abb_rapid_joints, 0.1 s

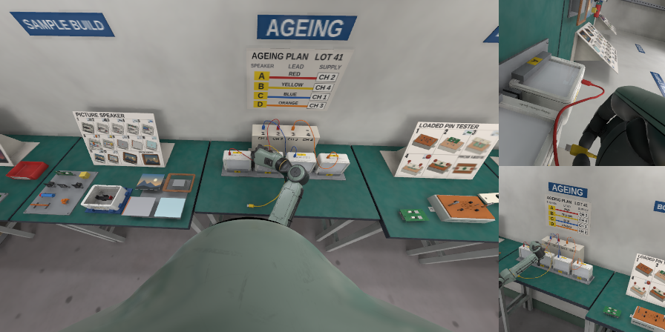R joints 28 7 106 67 -75 -132, 658 -76 929, 93 -1 -38, 5 99 10, 0, tips 22 42 128, 24 68 131, 8 54 76, -14 51 67. Torso joints 605. Base. Camera 103 -1 1575, 58 -1 -81, -2 -100 0
MoveAbsJ [28.4,7.3,106.1,66.9,-74.7,-132.2], vmax, fine, tool0;
g_MoveTo 0.2;
Set_thumb [22.3,41.8,128.3];
Set_index [24.4,67.9,130.9];
Set_middle [8.0,54.2,75.7];
Set_ring [-13.7,51.3,67.4];
Set_torso [604.9];
Set_base [0.0,0.0,0.0];

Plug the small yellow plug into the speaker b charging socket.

MoveAbsJ [28.5,7.3,105.8,67.0,-74.7,-132.5], vmax, fine, tool0;
g_MoveTo 0.4;
Set_thumb [23.1,48.2,126.3];
Set_index [25.4,61.4,127.7];
Set_middle [8.0,53.4,76.3];
Set_ring [-13.6,50.5,67.9];
